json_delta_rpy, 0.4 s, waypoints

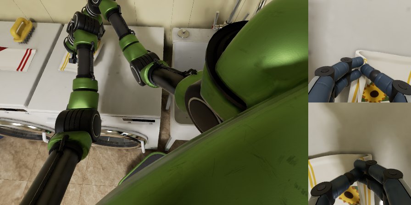R 782 -274 353, 10 7 -99, -81 -57 -12, 0, tips 0 -1 142, 12 -1 145, -12 0 145. L 661 -131 352, 6 5 -100, 75 65 7, 0, tips 0 10 144, 12 -2 146, -12 -3 146. Camera 82 -44 942, 33 -30 -90, -67 -74 0

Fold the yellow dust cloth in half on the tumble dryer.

{"right": {"position": {"x": 47.7, "y": 38.9, "z": 4.5}, "rotation": {"roll": 5.4, "pitch": -7.3, "yaw": -0.3}, "thumb": {"thumb_x": 0.0, "thumb_y": 19.7, "thumb_z": -12.3}, "index": {"index_x": 0.0, "index_y": -16.5, "index_z": -9.5}, "middle": {"middle_x": 0.0, "middle_y": -17.7, "middle_z": -10.4}}, "left": {"position": {"x": 47.6, "y": 40.5, "z": 3.6}, "rotation": {"roll": 4.4, "pitch": -4.7, "yaw": -0.1}, "thumb": {"thumb_x": 0.0, "thumb_y": -25.2, "thumb_z": -14.3}, "index": {"index_x": 0.0, "index_y": 18.8, "index_z": -11.0}, "middle": {"middle_x": 0.0, "middle_y": 20.4, "middle_z": -11.3}}}
